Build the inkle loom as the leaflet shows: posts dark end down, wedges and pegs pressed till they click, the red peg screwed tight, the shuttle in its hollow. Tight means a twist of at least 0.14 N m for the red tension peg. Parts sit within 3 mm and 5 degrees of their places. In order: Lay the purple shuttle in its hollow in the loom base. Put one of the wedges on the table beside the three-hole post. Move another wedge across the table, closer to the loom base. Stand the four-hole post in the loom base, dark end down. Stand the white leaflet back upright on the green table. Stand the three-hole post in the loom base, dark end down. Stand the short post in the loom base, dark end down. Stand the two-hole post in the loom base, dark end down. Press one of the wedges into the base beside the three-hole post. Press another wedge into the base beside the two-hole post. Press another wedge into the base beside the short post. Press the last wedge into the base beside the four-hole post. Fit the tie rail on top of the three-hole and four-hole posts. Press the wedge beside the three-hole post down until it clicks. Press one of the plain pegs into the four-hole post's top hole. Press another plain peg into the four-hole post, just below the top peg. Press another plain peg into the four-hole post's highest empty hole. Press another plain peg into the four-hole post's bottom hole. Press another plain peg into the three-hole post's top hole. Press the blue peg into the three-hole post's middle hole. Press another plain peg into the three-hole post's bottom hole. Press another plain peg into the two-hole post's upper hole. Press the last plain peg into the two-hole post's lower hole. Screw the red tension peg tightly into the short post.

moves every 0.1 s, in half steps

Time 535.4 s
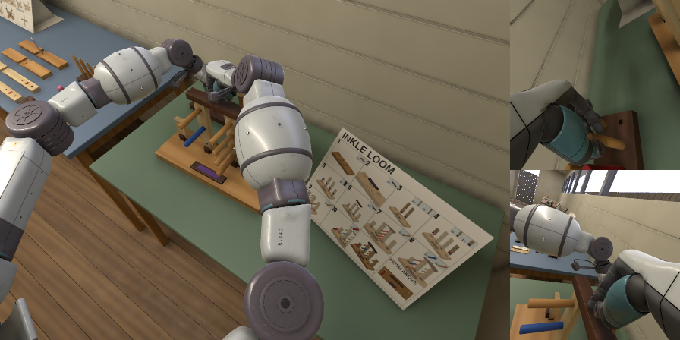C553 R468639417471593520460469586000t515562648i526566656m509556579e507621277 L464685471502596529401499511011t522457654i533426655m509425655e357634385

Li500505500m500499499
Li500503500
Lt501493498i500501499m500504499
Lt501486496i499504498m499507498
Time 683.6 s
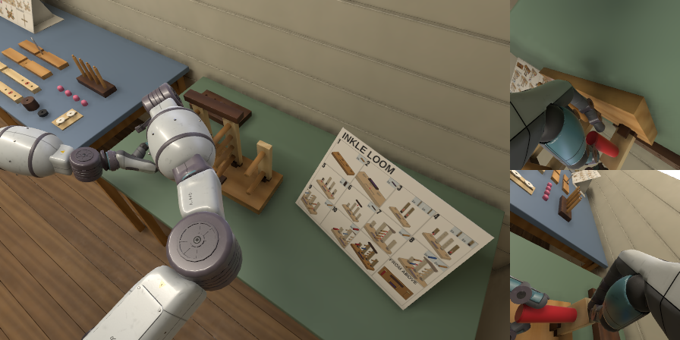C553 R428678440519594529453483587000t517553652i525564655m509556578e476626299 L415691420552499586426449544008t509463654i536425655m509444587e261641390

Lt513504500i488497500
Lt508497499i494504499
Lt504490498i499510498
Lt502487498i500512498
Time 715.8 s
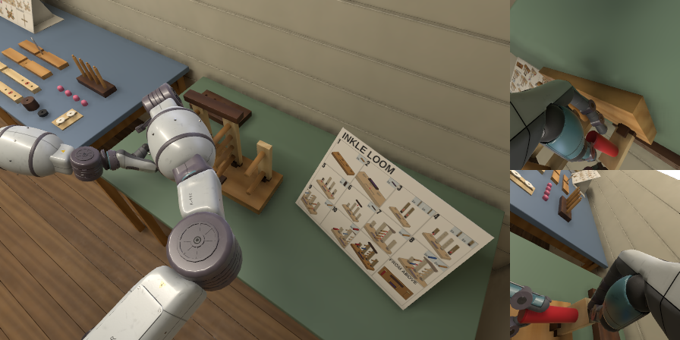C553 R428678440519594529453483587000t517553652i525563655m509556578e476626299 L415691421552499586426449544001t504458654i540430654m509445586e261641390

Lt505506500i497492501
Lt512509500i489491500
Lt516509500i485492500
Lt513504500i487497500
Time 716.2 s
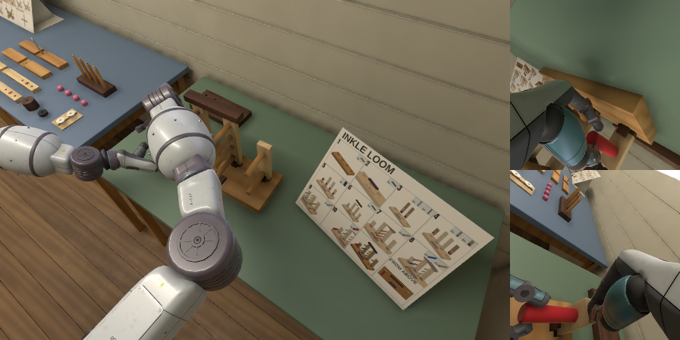C553 R428678440519594529453483587000t517553652i525563655m509556578e476626299 L415691421552499586426449544013t514466654i531421655m509445586e262641390

Lt508497499i493503499
Lt504490498i498510498
Lt502487498i501512498
Lt499489498i502511498
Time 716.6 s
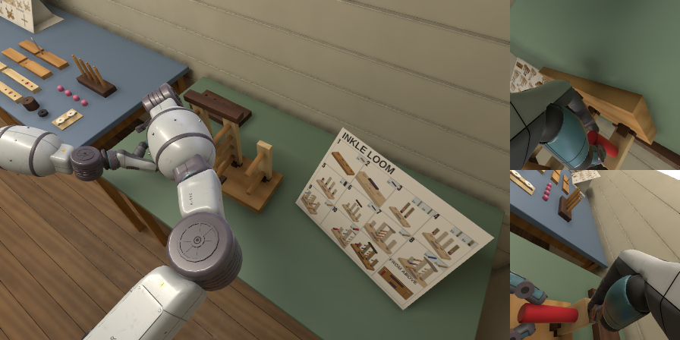C553 R428678440519594529453483587000t517553652i525563655m509556578e476626299 L415691421552499586426449544010t521464653i524423654m509445586e262641390

Lt498489498i503510498
Lt497489498i504510497
Lt496488498i505511497
Lt495487498i505511497
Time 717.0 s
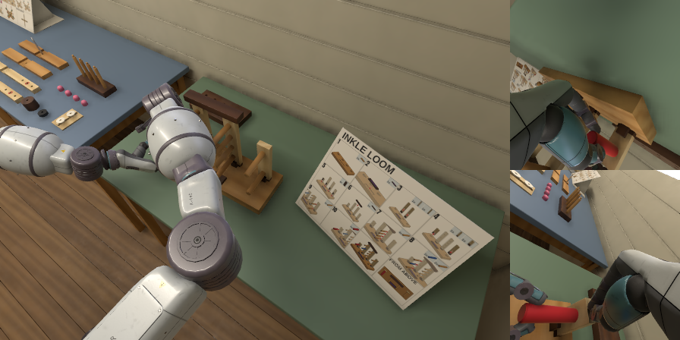C553 R428678440519594529453483587000t517553652i525563655m509556578e476626299 L415691421552500586426449544008t519463654i528425654m509445586e261641390

Lt494486498i505511497
Lt494485498i504512498
Lt495484498i503511498
hold
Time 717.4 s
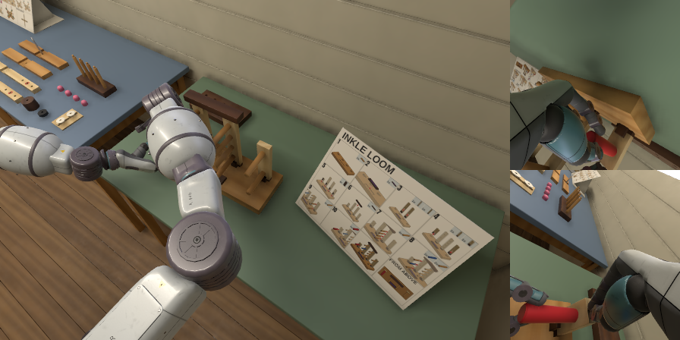C553 R428678440519594529453483587000t517552652i525563655m509556578e476626299 L414692421551500586426449544002t515461655i535432654m509445586e261641390

Lt496489498i500504499
Lt493494498i503498500
Lt490498498i505494501
Lt493499499i505493501
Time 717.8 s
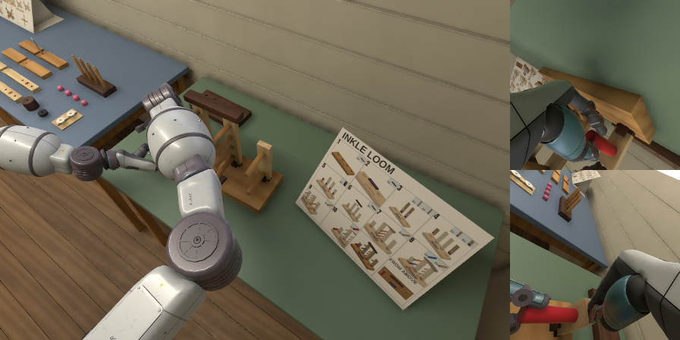C553 R428678440519594529453483587000t517553652i525563655m509556578e476626299 L415691421552500586426449544000t507459654i539432654m509445586e261641390

Lt500504499i498491501
Lt510508500i490491500
Lt516509500i485491500
Lt499500500i501500500
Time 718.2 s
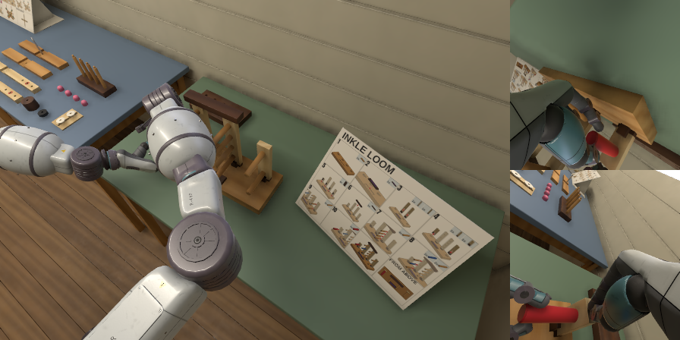C553 R428678440519594529453483586000t517553652i525563655m509556578e476626299 L415691421552499586426449544012t512465654i532421655m509445586e262641390

Lt501499500i500499500m500500502
Lt506500499i495497500m500501506
hold
Lt507504499
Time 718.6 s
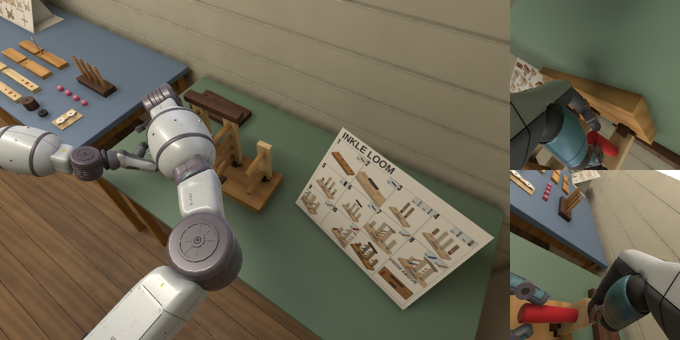C553 R428678440519594529453483587000t517553652i525563655m509556578e476626299 L415691421552499586426449544013t516465654i529419655m509445590e262641390

Lt505502499i496499500
Lt502502500i498498500
Lt501505500i498495500m500500501
Lt499507501i498493500
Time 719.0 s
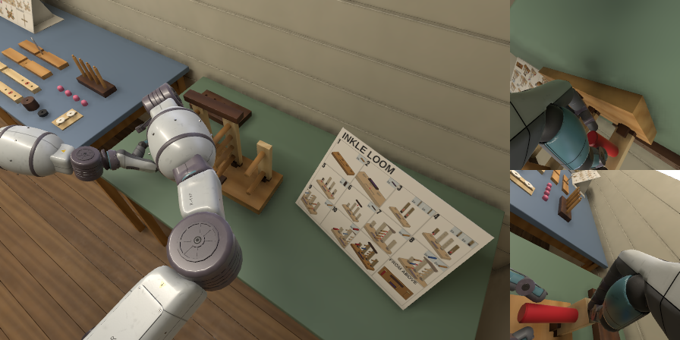C553 R428678440519594529453483587000t517553652i525563655m509556578e476626299 L415691421552500586426449544018t522469653i523415655m509446592e262641390

Li499494500
Lt500503500
hold
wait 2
L501506502
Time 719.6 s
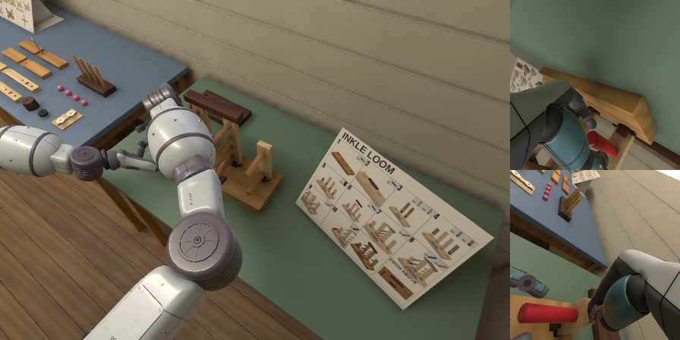C553 R428678440519594529453483587000t517553652i525563655m509556578e476626299 L415691421552499586426449544026t521474653i522409655m509446593e262641390

L495506491
L486506480
L481504473
L481502471
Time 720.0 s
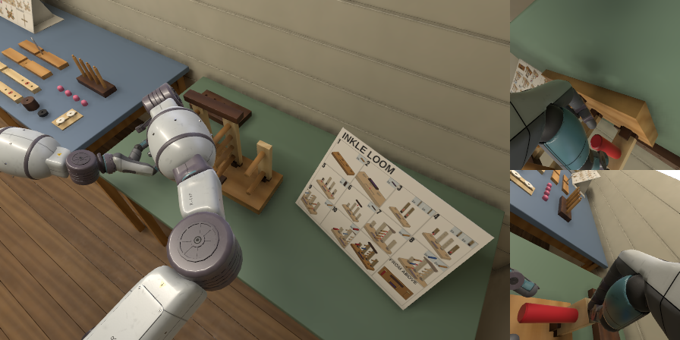C553 R428678440519594529453483587000t517553652i525563655m509556578e476626299 L413691417552500586426449544026t521474653i522409655m509446593e260639389

L484504474
L486506480
hold
hold
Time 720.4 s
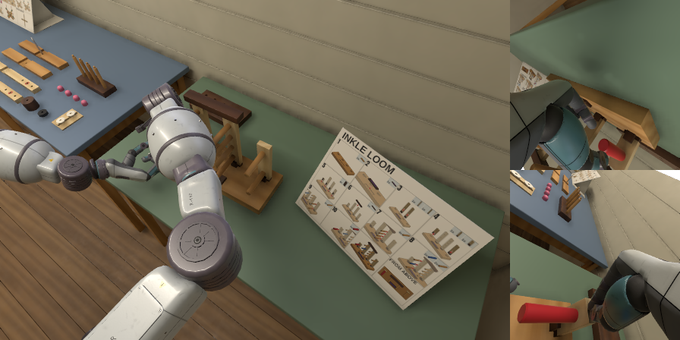C553 R428678440519594529453483587000t517553652i525563655m509556578e476626299 L409691411552500586426449544026t521474653i522409655m509446593e258636387

hold
L501486508498500501500
L501470508
L502462510496500501500
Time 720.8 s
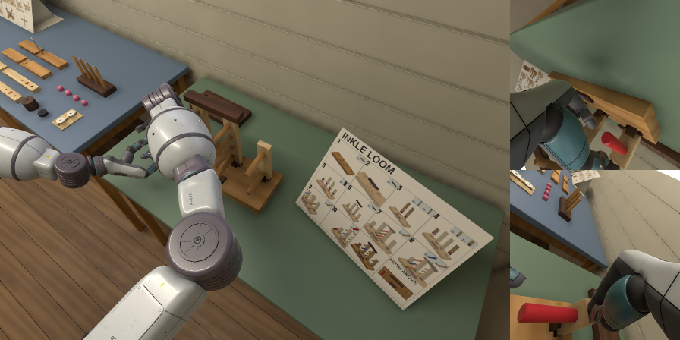C553 R428678440519594529453483587000t517553652i525563655m509556578e476626299 L409688412552500586426449544026t521474653i522409655m509446593e257635387

L504474511
L506486511496502501500
hold
hold
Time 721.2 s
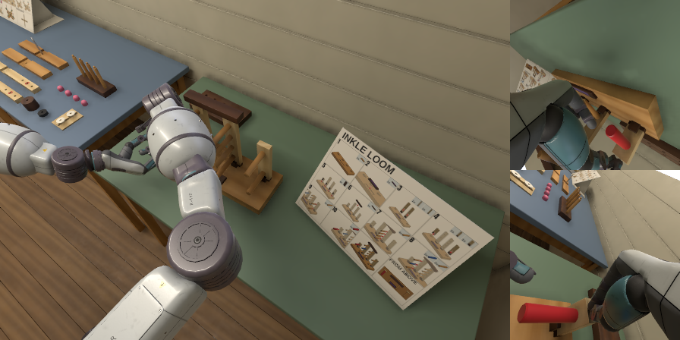C553 R428678440519594529453483587000t517553652i525563655m509556578e476626299 L410683412552502585427450546026t521474653i522409655m509446593e256633386

hold
Lt500502500i500498500m499500501
Lt500510502i501490502m499499514
Lt500522502i503479502m498488538
Lt500533499i507471500m498454556
Lt501526498i510473497m500430546
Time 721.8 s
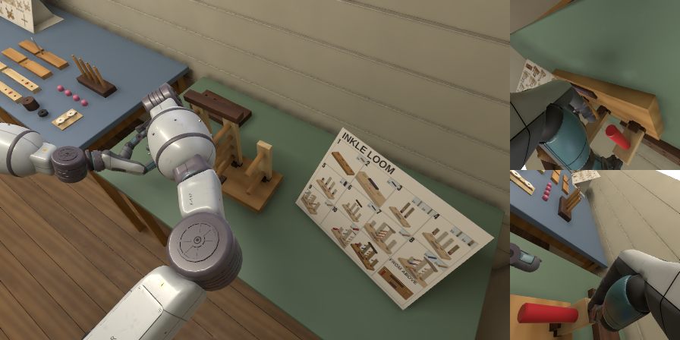C553 R428678440519594529453483587000t517553652i525563655m509556578e476626299 L410683412552502585427450546062t521494655i525389657m507435631e256633386

Lt500520496i508481496m502437523
Lt500509498i505491498
Lt500505499m502486499
hold
